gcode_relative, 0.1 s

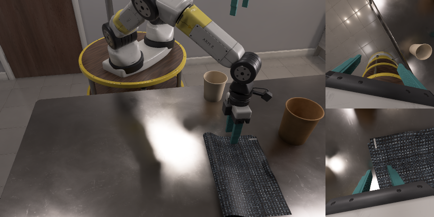R 707 -270 926, 3 -4 -100, 67 -74 5, 47. L 489 161 1195, 0 0 -100, 0 -100 0, 110. Camera 892 -911 1577, -46 61 -65, 80 60 -1

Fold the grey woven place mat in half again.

T1 G91 G1 X1.3 Y0.4 Z-0.9 A0.0 B0.0 C-0.3 S46.8
